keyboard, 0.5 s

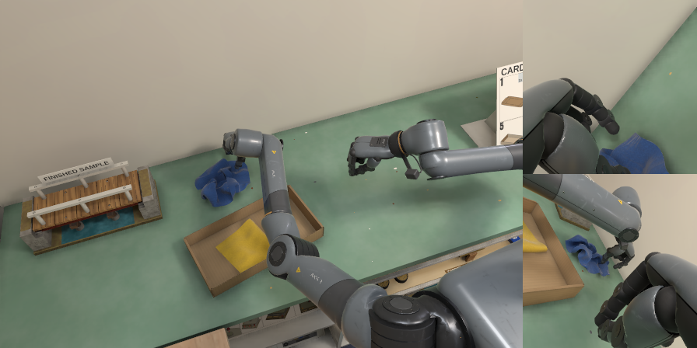R 188 864 706, -24 97 10, -89 -26 37, 0, tips 15 41 123, 24 49 124, 6 45 63, -14 43 56. L -146 978 870, -24 97 3, 21 8 -97, 22, tips 16 -20 124, 26 -73 125, 6 -44 75, -13 -40 66. Camera 1027, -5 77 63, 100 7 0

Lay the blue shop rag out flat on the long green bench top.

L> d3 r4 s5 i2 q10 l8
